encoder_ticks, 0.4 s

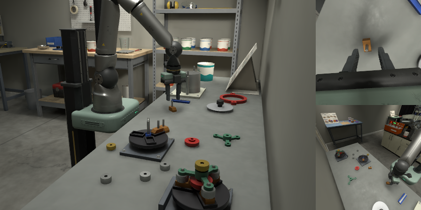R joints 11 3 21 135 -1 43 -124, 364 50 916, 1 0 -100, 72 70 0, 42. Torso joints 449. Base. Camera 697 -1136 1271, -31 90 -30, 94 33 0
2179,2077,2283,3581,2031,2532,638,42,449,0,0,2048

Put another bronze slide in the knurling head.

2179,2095,2281,3590,2022,2506,635,42,449,0,0,2048
